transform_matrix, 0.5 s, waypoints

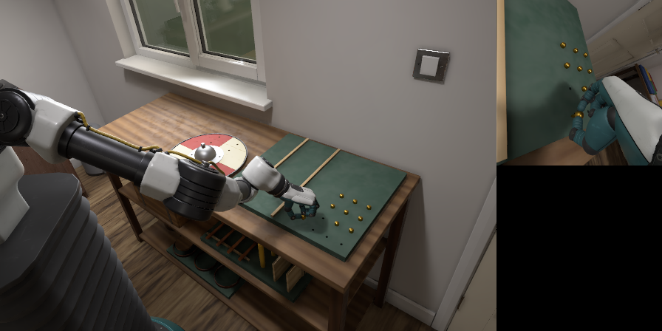R 180 -711 55, -19 -9 -98, 18 -98 6, 3, tips 18 33 106, 19 58 108, 6 44 67, -10 41 60, -21 41 53. Base. Camera -532 -626 814, 79 7 -60, 0 -99 -11
matrix: 0.964 0.179 -0.195 0.180 0.164 -0.982 -0.091 -0.711 -0.207 0.056 -0.977 0.055; gripper: 0.003; thumb: 0.018 0.033 0.106; index: 0.019 0.058 0.108; middle: 0.006 0.044 0.067; ring: -0.010 0.041 0.060; little: -0.021 0.041 0.053
base: 0.000 0.000 0.000

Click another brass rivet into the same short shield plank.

matrix: 0.964 0.179 -0.196 0.252 0.165 -0.982 -0.088 -0.611 -0.209 0.053 -0.977 0.064; gripper: 0.000; thumb: 0.018 0.038 0.103; index: 0.019 0.052 0.105; middle: 0.006 0.045 0.063; ring: -0.010 0.042 0.058; little: -0.021 0.042 0.051
